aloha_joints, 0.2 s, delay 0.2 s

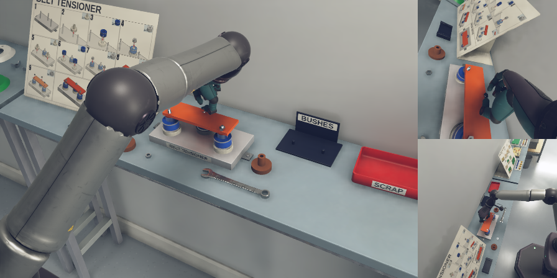R joints 28 46 32 65 13 59 -73, 664 3 968, 0 0 -100, 49 87 0, 9, tips 18 30 106, 18 64 107, 6 43 74, -10 40 66, -21 39 59. Torso joints 606. Base. Camera -100 -523 1641, 64 43 -64, 52 -85 -6
[0.485, 0.796, 0.562, 1.140, 0.232, 1.032, -1.272, 0.10, 0.018, 0.030, 0.106, 0.018, 0.064, 0.107, 0.006, 0.043, 0.074, -0.010, 0.040, 0.066, -0.021, 0.039, 0.059, 0.606, 0.000, 0.000, 0.000]

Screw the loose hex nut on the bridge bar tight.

[0.487, 0.790, 0.557, 1.168, 0.237, 0.992, -1.258, 0.10, 0.017, 0.030, 0.106, 0.017, 0.064, 0.107, 0.006, 0.044, 0.074, -0.010, 0.040, 0.066, -0.022, 0.039, 0.059, 0.606, 0.000, 0.000, 0.000]
